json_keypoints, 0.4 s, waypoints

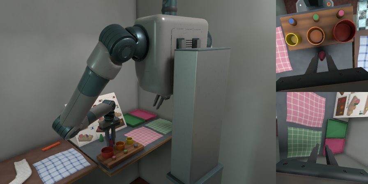R 500 -355 168, 43 6 -90, 90 8 44, 28. L 446 95 33, 0 0 -100, -12 99 0, 30. Base. Camera -494 591 658, 76 -59 -26, -61 -79 -2
{"right": {"points": [448.1, -362.0, 276.1, 478.8, -357.2, 157.8, 521.4, -353.4, 178.6]}, "left": {"points": [446.1, 94.9, 153.2, 443.2, 119.5, 33.1, 449.4, 69.8, 33.2]}, "base": [0.0, 0.0, 0.000]}

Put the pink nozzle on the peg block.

{"right": {"points": [448.0, -361.8, 276.1, 478.6, -357.1, 157.8, 521.3, -353.4, 178.5]}, "left": {"points": [414.7, 108.8, 230.7, 411.8, 131.8, 110.6, 417.6, 85.4, 110.7]}, "base": [0.2, 0.1, 0.000]}
